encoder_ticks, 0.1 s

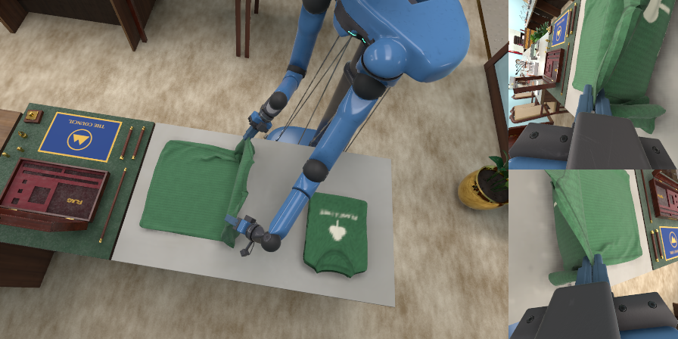R joints -47 2 118 -22 -80 -28, 469 78 202, 69 19 -70, 71 -39 59, 5. L joints 36 42 48 59 -90 -167, 664 403 188, 49 -70 -52, -49 27 -83, 7. Torso joints 688. Base. Camera 713 684 1396, -17 -35 -92, -94 35 4
1516,2073,3390,1798,1141,1725,5,2457,2522,2590,2715,1020,151,7,688,0,0,2048

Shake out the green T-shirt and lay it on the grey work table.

1516,2073,3390,1798,1141,1725,0,2457,2521,2591,2715,1020,151,6,688,0,0,2048
